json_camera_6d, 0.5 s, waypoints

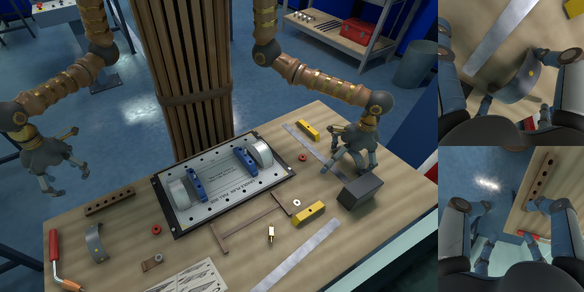R -534 109 831, 6 66 75, 6 75 -66, 95, tips 0 -57 179, 57 0 178, 1 58 178, -57 0 179. L 531 50 970, 6 66 75, -47 -64 61, 127, tips 0 75 179, 138 0 164, 0 -72 179, -136 0 166. Base. Camera 813, -6 -66 -75
{"right": {"position": [-0.534, 0.109, 0.831], "rotation": [0.996, -0.085, -0.012, 0.056, 0.748, -0.661], "gripper": 0.095, "thumb": [0.000, -0.057, 0.179], "index": [0.057, 0.000, 0.178], "middle": [0.001, 0.058, 0.178], "ring": [-0.057, 0.000, 0.179]}, "left": {"position": [0.531, 0.050, 0.970], "rotation": [-0.879, 0.392, -0.272, -0.473, -0.639, 0.607], "gripper": 0.127, "thumb": [0.000, 0.075, 0.179], "index": [0.138, 0.000, 0.164], "middle": [0.000, -0.072, 0.179], "ring": [-0.136, 0.000, 0.166]}, "base": [0.000, 0.000, 0.000]}

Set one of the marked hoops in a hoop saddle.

{"right": {"position": [-0.534, 0.109, 0.831], "rotation": [0.996, -0.085, -0.012, 0.056, 0.749, -0.661], "gripper": 0.095, "thumb": [0.000, -0.057, 0.179], "index": [0.057, 0.000, 0.178], "middle": [0.000, 0.058, 0.179], "ring": [-0.057, 0.000, 0.179]}, "left": {"position": [0.528, 0.028, 0.946], "rotation": [-0.879, 0.392, -0.272, -0.473, -0.638, 0.608], "gripper": 0.112, "thumb": [0.000, 0.046, 0.174], "index": [0.123, 0.000, 0.174], "middle": [0.000, -0.032, 0.170], "ring": [-0.125, 0.000, 0.173]}, "base": [0.000, 0.001, -0.001]}
